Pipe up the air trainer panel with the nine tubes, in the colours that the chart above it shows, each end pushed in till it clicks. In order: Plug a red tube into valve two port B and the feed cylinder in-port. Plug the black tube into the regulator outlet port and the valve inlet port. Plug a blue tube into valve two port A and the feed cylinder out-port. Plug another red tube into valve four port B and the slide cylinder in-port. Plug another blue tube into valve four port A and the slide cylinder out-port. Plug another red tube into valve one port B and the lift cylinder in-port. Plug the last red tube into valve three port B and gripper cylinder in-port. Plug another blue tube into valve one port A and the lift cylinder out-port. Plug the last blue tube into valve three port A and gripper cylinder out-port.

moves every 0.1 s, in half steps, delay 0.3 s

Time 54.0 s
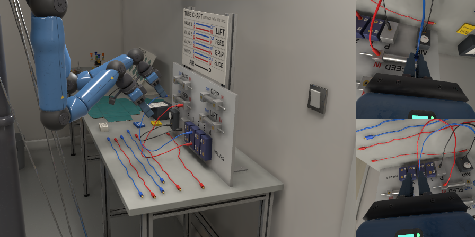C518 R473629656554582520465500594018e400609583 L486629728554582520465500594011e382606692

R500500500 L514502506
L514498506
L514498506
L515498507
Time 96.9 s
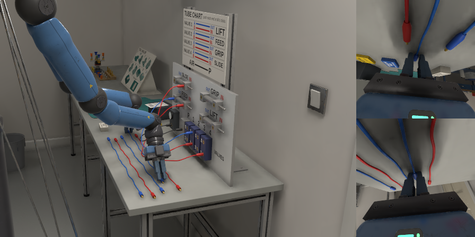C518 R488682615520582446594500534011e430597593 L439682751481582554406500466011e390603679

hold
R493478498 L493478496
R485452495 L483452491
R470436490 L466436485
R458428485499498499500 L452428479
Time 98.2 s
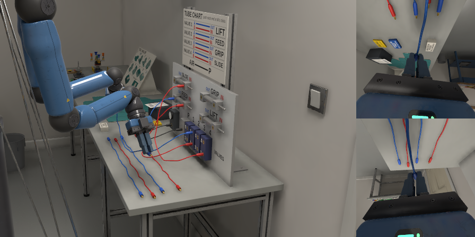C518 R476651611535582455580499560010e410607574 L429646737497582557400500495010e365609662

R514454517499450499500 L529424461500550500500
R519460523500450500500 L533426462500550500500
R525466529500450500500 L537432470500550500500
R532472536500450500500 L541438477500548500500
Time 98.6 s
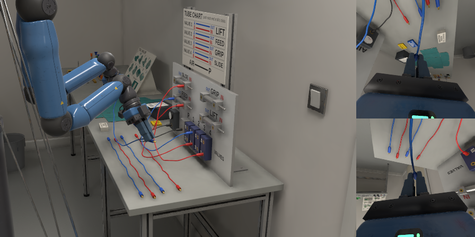C518 R478639614550582471551500586010e405608567 L434628727519582554405500532010e359609659

R539480543500450500500 L546442481500548500500
R547486549500450500500 L547446485500550500500
R553494555500450500500 L548452490500548500500
R558504558500452500500 L551454492500546500500
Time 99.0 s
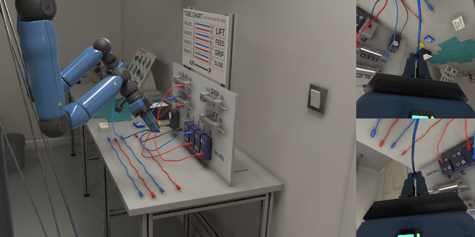C518 R484632621557582492515500599010e404609565 L443613720537582544424500565010e362609660

R564518555501460499500 L551462495500540500500
R566532548501468499500 L545472498500532500500
R562544538500478500500 L538484502500520500500
R559552529500490500500 L530492505500510500500
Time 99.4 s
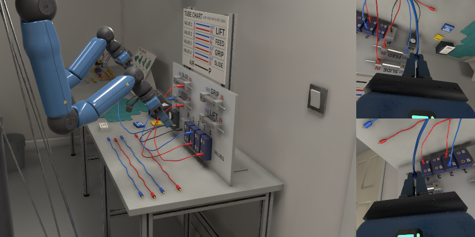C518 R496632633556582512478500598010e410608570 L454603718550582528452500588010e373608668

R556558524 L524498508
R553560521 L521502507
R542550515 L517502506499500499500
R532536511501500501500 L510500504
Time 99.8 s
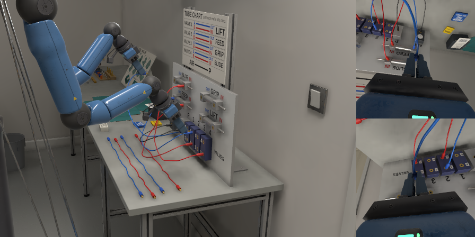C518 R510642641554582520465500594010e418605576 L462600719553582521465499594010e381606674

R524528508 L504500501
R517522506500500500500
R508512503
hold
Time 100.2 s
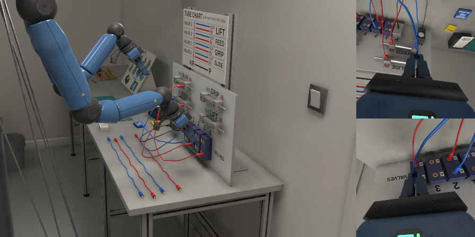C518 R520652645554582520465500594010e426602581 L465600720554582520465500594010e384605675

hold
R503500500
R510502502
R517502503
R518498505
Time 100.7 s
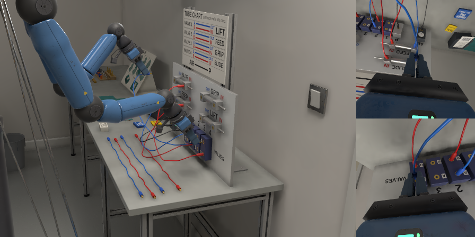C518 R521654646554582520465500594010e428601583 L465600720554582520465500594010e384605675

R515498505501500499500
R522496509501500496500
R525498506
R525498506501500496500
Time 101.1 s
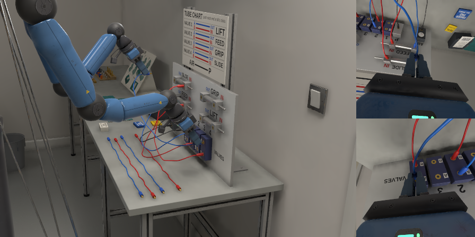C518 R523655646553582520465500594010e430600584 L465600720554582520465500594010e384605675

R523498506
hold
R517496503
hold
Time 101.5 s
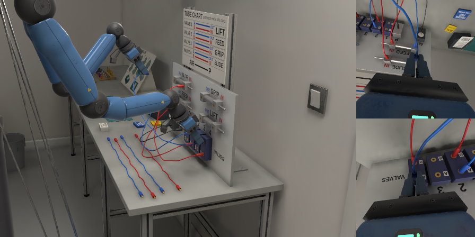C518 R526655647553582521464500593010e433598586 L465600720554582520465500594010e384605675

R516498502
R510498502501502496500
R504500499500502497510
R501500499500500500508
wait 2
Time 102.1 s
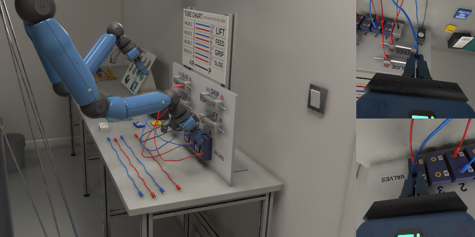C518 R526655647553582521464499593010e433599586 L465600720554582520465500594010e384605675

R501500499
hold
R499496499
R489482497
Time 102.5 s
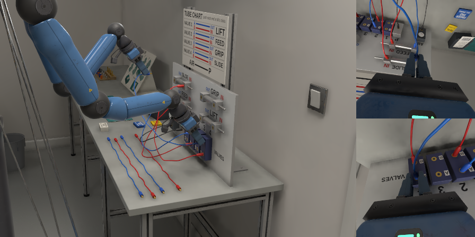C518 R526655647553582521464499593018e433599585 L465600720554582520465500594010e384605675

R479466495 L501500501
R468454489 L508500503
R458446485 L520500506
R444436479 L534500512
R434428475 L544502516501500501500
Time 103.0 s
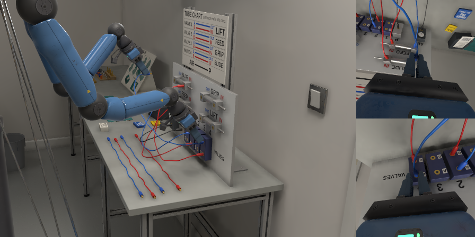C518 R525652647553582521464499593018e430600584 L466600720554582520465500594010e384605675

R430438470 L545506515
R427454468 L539510515
R427472465 L535512513
R429486463 L530514510
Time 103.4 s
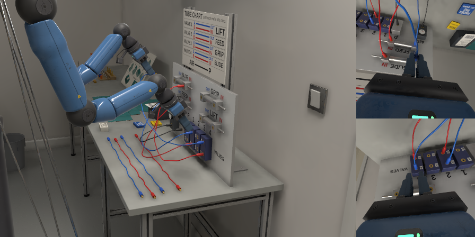C518 R514639643553582521464499593018e421604578 L471601722554582520465500594010e389603678

R430496462 L527516510
R430500462 L525518509
R437502466 L524518508
R450502474 L522516509
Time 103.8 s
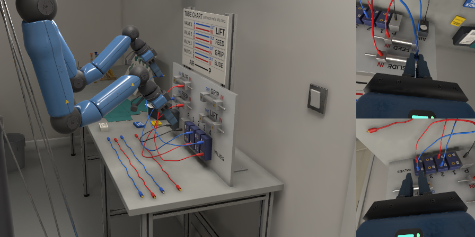C518 R496630634553582521464499593018e410608569 L481604726553582520465500594010e394601680

R471500484 L522514509
R489500494 L521512507
L518506507
L515500507
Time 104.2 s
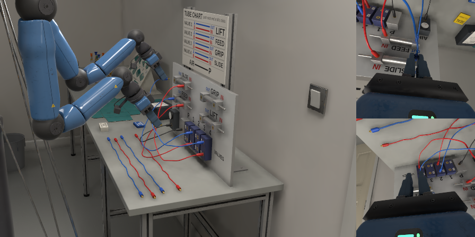C518 R482630627554582521464499593018e400609559 L486608728553582520465500594010e396600681

L514498506
L515498505
L515498505
L518498507501500496500
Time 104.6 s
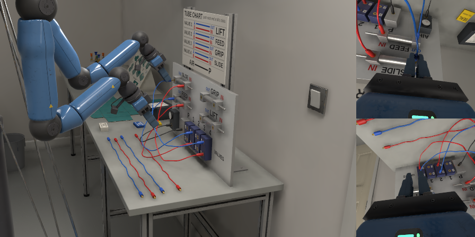C518 R481630626553582521464499593018e399609558 L491610730553582520465500594010e398598682

L522498509
L524496510
L524496510503500494500
hold
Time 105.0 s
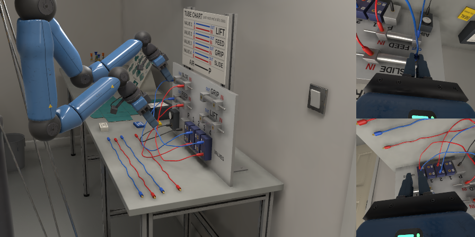C518 R480630626553582521464499593018e399609558 L493610731553582520465500594010e400597683

hold
hold
L517496506
R506504503
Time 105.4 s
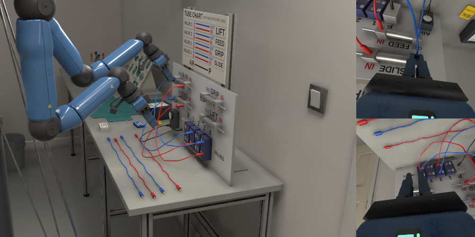C518 R480629626554582521464499593018e399609558 L494610731553582520465500594010e401596683

R508506503
R508504503
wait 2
L508498503501500496500
L503498500501500499510
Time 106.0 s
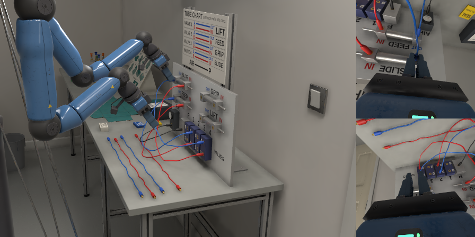C518 R481630626554582521464500593018e399609559 L494610731553582520465500594010e401596683

R504502501 L503498500500500500508
L503498500
hold
L496496499
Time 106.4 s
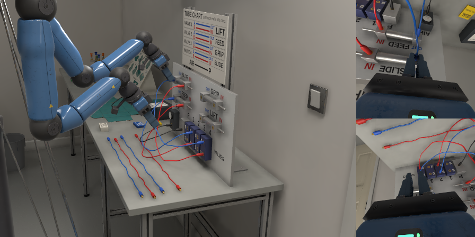C518 R481630626553582521464500593018e399609559 L494610731553583520465499594010e401597683

L487482496
L475466491
L452464482
R500500497500504500500 L433472476499498501500
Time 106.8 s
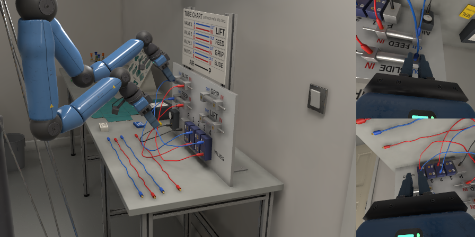C518 R482630626553582521464499593018e399609559 L494609731553582520465500594018e401597683

R506502489501516501500 L417490477497484503500
R509502480504528501500 L413508481496470504500
R513504473507538504500 L429524493494458503500
R515508469507542507500 L449534505494452503500
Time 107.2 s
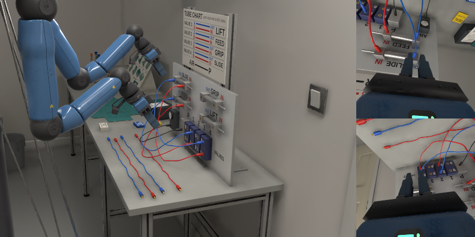C518 R482630626554582519467499594018e399609559 L482602727553582521463500593018e397599681

R515508469507544507500 L462538509493450504500
R515508469506546506500 L467538509493450504500
R515508469507546504500 L467540509493452504500
R513508471508544506500 L467540509494452503500
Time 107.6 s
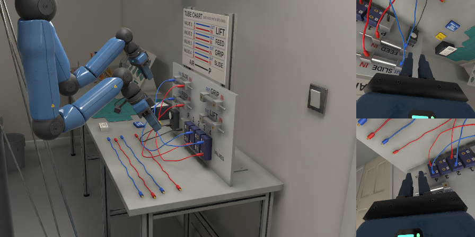C518 R484632620554584508496494600018e401609560 L468608726542584533435503576018e387604675

R512506469507544507500 L466538508493450501500
R512506469506544506500 L467536506491450503500
R512506469507544504500 L467538506493452504500
R512508472508544506500 L467540506494452503500
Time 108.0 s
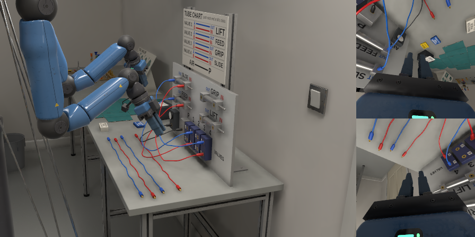C518 R488634613551586494531489594018e404609563 L460617728526587541411504546018e384605672

R512510472507544507500 L467540506494450503500
R512510472504544507500 L467542506493450504500
R513514471504546507500 L469544505491452503500
R513520473505544509500 L469550505493452501500
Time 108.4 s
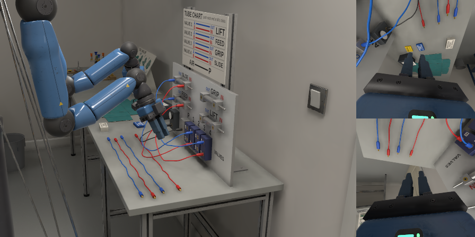C518 R491635607543589483561486578018e408608566 L453626730508590543401504509018e384606671

R516538476503542511500 L474566505494454503500
R520558481498538513500 L482584504494460503500
R523576495494522514500 L497592506496478501500
R525588506493506513500 L514594509
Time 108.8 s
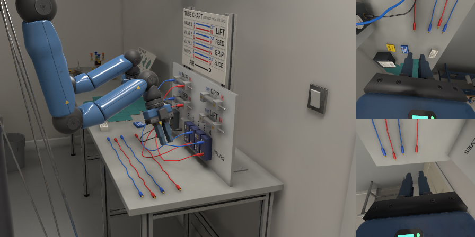C518 R493639601531592475582487555018e414607570 L447635731492592538403502476018e384605672

R530586510494500508500 L524588510500500500500
R528578512 L528578509
R524562510 L527562508
R518546507 L520544506
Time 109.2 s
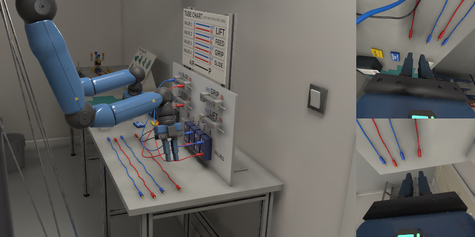C518 R499658600515593466592499539018e422605575 L447657732484593533409499458018e386605674

R511526506 L511524503
R504512501 L507510502
R501504501 L503504500
hold
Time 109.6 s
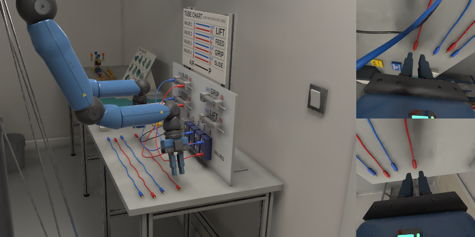C518 R504670602515593465592500539018e429602579 L451670734483593533409499458018e392602676

hold
hold
hold
hold
R496498499
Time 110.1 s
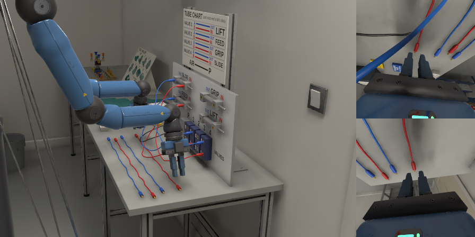C518 R504671602515593466592500539018e430601579 L452671734484593534409500458018e392602677

R494496497
hold
hold
hold
R500510500492500497500 L499510501508502503500
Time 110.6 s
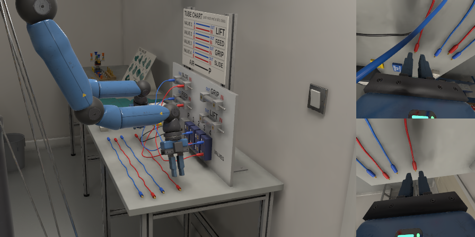C518 R504671601515593466592500540018e429602579 L452671734484593534409500458018e392602677

R500520497483502494500 L499520501517504506500
R501526496478504491500 L499526501522506509500
R500528497478504491500 L499528504525506509500
R500526497482504493500 L500528503520506506500
R501524499489502494500 L500524500511504503500
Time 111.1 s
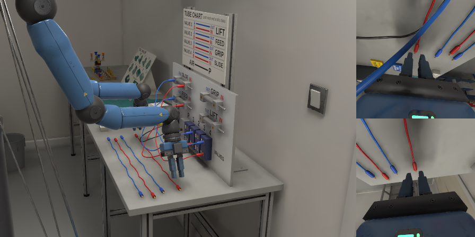C518 R504673601517590460592500539018e430601581 L452673734482590540408500460018e393602676

R500524497494500497500 L499522501506500503500
R499522499 L499520501
R500512500 L500512500
hold
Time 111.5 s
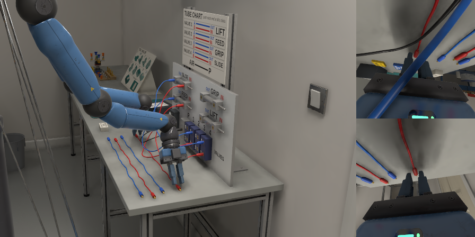C518 R504679601520582447593500536018e435597587 L452679735480583553407500463018e395601675

L500502500
hold
R500504500501500501482 L500502500500500500482
hold
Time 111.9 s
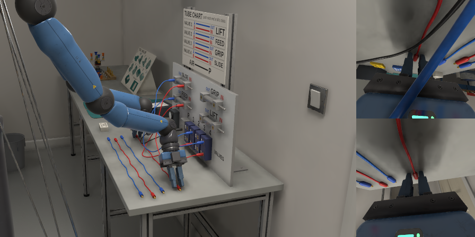C518 R504682600521582446593500537018e437596588 L451682735479582554407500463018e398600675

hold
hold
hold
hold
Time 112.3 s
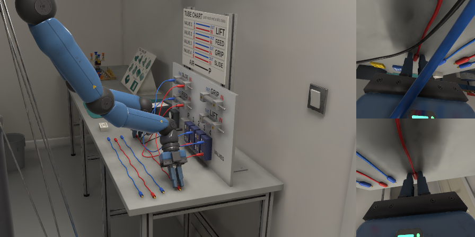C518 R504682600521582447593500537011e437596588 L451682735478582553407500463013e397600675

hold
hold
R487480496 L492480497
R475458491 L479456493
R459442486 L462442484
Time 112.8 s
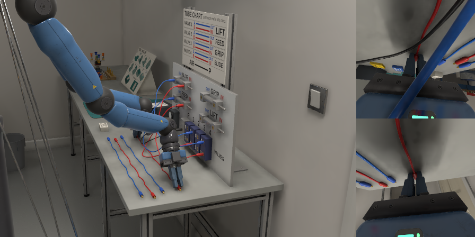C518 R504682600521582447593500536010e437596588 L451682735479582553407500463011e397600675

R444436479 L447436476
R427430473497496500500 L434434469501502501500
R421424473497490500500 L431432461501508501500
R437416483499476501500 L457430450501524501500
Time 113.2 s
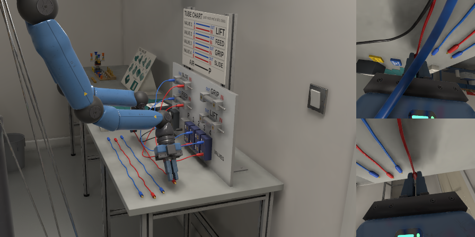C518 R498673599521582447593500537010e428602582 L446673733479582553407500463011e388604672

R460408496499462501500 L487428440501540501500
R483408505497456500500 L510434438501546501500
R497412511499452499500 L524442438499550501500
R501418516500452500500 L531446440499550501500
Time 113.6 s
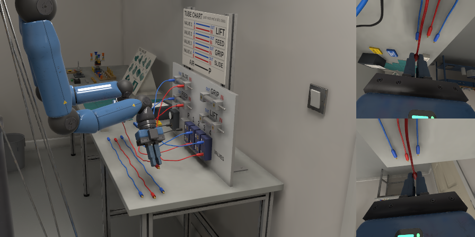C518 R483655594528582451587500550010e411608570 L435657723487582556403501476011e370609663

R503420517499452501500 L531446440500550500500
R503424517499450501500 L528448440500550500500
R501430518500450500500 L527452438500550500500
R504438518500452500500 L528456437500550500500
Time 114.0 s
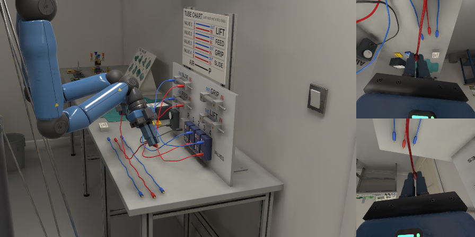C518 R482636597544582464564500577010e403609563 L440644709508582557401500513011e359609660

R505444520500452500500 L528460437499550499500
R508452520500452500500 L528464437499550499500
R509460521500452500500 L527468435500548500500
R512466524501452499500 L528472437500548500500
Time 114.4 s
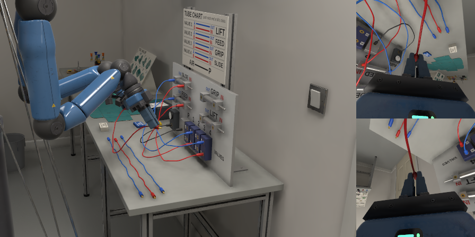C518 R483623601553582480535501594010e401609561 L445635697526582551411500546011e353608659

R514472526501452499500 L534474437499550501500
R519476529500452500500 L549474444499550501500
R528476529500456500500 L567478455500546500500
R535484525500470500500 L591488485500532500500
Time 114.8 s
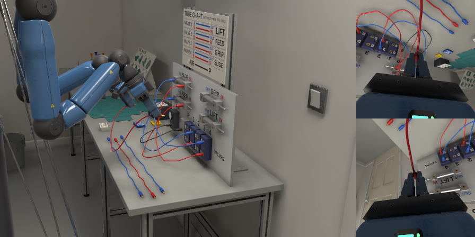C518 R485613607557582504493500600010e401609561 L452627681545582536438500578011e351608660

R539494521500484500500 L607500516500516500500
R538500516 L601520530499506499500
R532500513 L584540530
R522500509 L563554525
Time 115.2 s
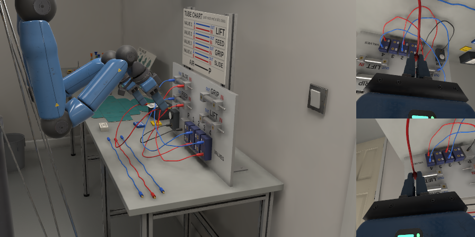C518 R491608612554582519466500594010e406609564 L469623674553582521463500593011e363609660

R517500506 L546564519
R513500504 L536572515
R513500504 L534576515
R514502506 L535578516
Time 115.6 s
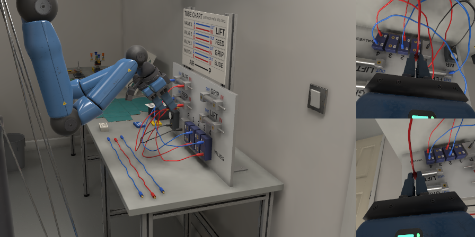C518 R498609615553582520465500594010e412608568 L487633680554582520465500594011e378607662

R515502507 L536578515
R515502507 L534578515
R514502506 L532574513
R508500503 L527558510
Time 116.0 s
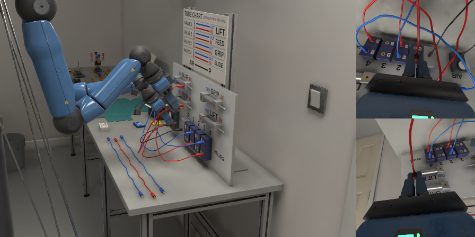C518 R501609616554582520465500594010e415607569 L495649684554582520465500594011e384606663

R506500500 L520542509
R503500500 L515532507
L514522506
L507512504
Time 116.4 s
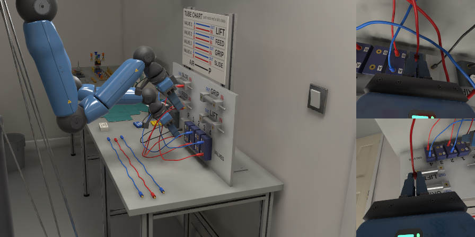C518 R504610617554582520465500594010e417607570 L503664686554582520465501594010e392604664

hold
hold
hold
L500500500
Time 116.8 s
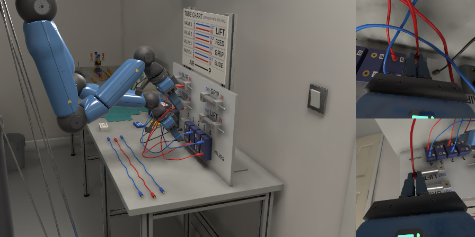C518 R504610617554582520465500594010e417607570 L505668687554582520465501594010e396602665

hold
hold
hold
hold
hold
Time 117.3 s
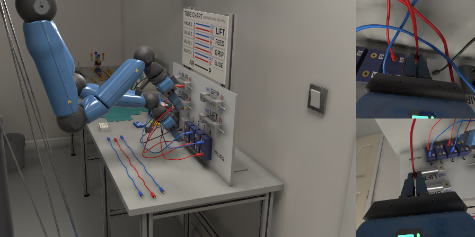C518 R504610617554582520465500594010e417607570 L505668687554582520465501593010e396602665

L504498501
L510498504
L514498506
L517498506
L517498506
L521498507
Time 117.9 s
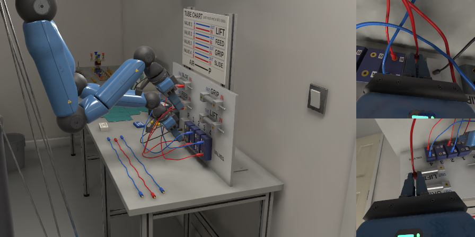C518 R504610617554582520465500594010e417607570 L506668688554582520464501593010e397602665

L522496509501500496500
L527496510
L527496510
hold
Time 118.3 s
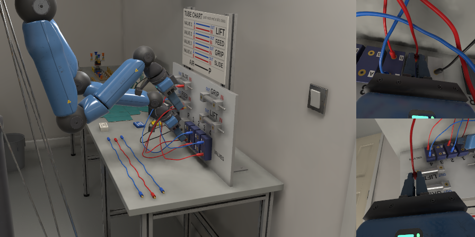C518 R504610617554582520465500594010e417607570 L509668689553582520464500593010e401600666

hold
hold
L511496503501500496500
L504498501500500497510
